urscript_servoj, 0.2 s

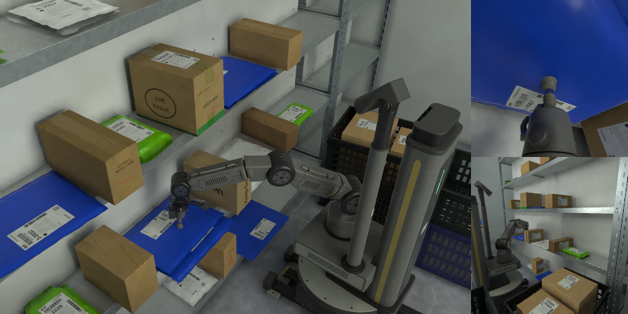R joints -50 53 -7 51 8 70 -12, 504 481 547, 5 10 -99, -82 57 2, 0. Torso joints 35. Base. Camera -436 1283 1781, 51 -62 -60, -77 -64 0
servoj([-0.8744, 0.9321, -0.1307, 0.8840, 0.1469, 1.2278, -0.2052])
rq_move(255)
set_torso([0.035])
set_base([0.000, 0.000, 0.0000])

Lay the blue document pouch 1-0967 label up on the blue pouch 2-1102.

servoj([-0.8745, 0.9330, -0.1306, 0.8855, 0.1469, 1.2255, -0.2053])
rq_move(0)
set_base([0.000, 0.000, -0.0001])
